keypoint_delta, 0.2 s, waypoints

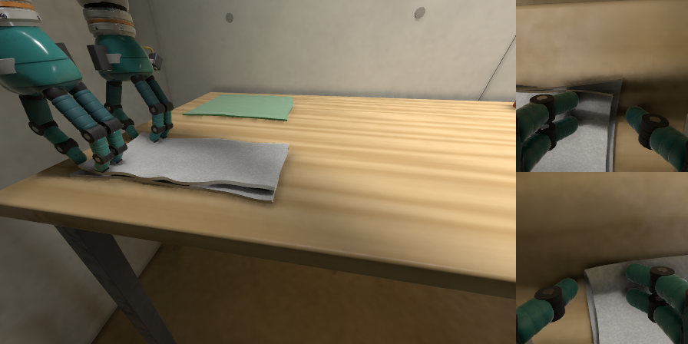R -213 128 349, 4 100 -9, 97 -6 -24, 39, tips 0 -29 145, 12 28 147, -12 28 146. L -238 127 247, 7 100 6, -97 6 26, 39, tips 0 29 146, 12 -28 146, -12 -28 146. Base. Head -20 32. Camera 149, 0 53 85, 100 0 0

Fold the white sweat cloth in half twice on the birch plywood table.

R500505500496500501504500499t500500500i500500500m500501500 L500505500496500501504500499t500500500i500500500m500500500 B500500500
